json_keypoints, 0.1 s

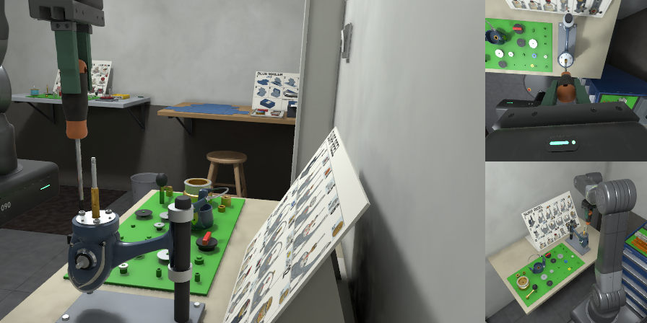R 460 -274 332, 3 0 -100, 16 -99 0, 31. Base. Camera 747 -768 373, -13 96 -25, 99 15 5
{"arm": {"points": [455.8, -274.4, 452.2, 455.6, -249.2, 332.1, 463.8, -299.4, 332.4]}, "base": [0.0, 0.0, 0.000]}

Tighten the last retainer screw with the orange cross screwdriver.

{"arm": {"points": [455.7, -274.7, 452.3, 452.5, -264.6, 332.3, 465.4, -280.7, 332.4]}, "base": [-0.1, 0.0, 0.000]}
